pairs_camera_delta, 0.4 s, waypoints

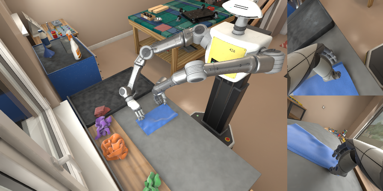R -21 166 1279, 29 87 39, 45 23 -86, 35, tips 14 25 134, 25 76 135, 6 76 135, -11 77 132. L 157 58 1369, 34 85 41, 56 17 -81, 36, tips 14 -25 134, 25 -77 135, 7 -77 135, -12 -77 131. Base. Camera 1061, -7 -69 -72

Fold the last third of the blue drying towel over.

R: position x=-8 y=-22 z=-8 rotation rx=+0.3 ry=-0.1 rz=+0.1 grip=-1 thumb thumb_x=+0 thumb_y=+0 thumb_z=+0 index index_x=+0 index_y=+0 index_z=+0 middle middle_x=+0 middle_y=+0 middle_z=+0 ring ring_x=+0 ring_y=-1 ring_z=+0 | L: position x=-9 y=-22 z=-7 rotation rx=+0.2 ry=-0.2 rz=+0.1 grip=+1 thumb thumb_x=+0 thumb_y=+0 thumb_z=+0 index index_x=+0 index_y=-1 index_z=+0 middle middle_x=+0 middle_y=+0 middle_z=+0 ring ring_x=+0 ring_y=+0 ring_z=+0 | base forward=+0 left=+0 turn_left=+0.0
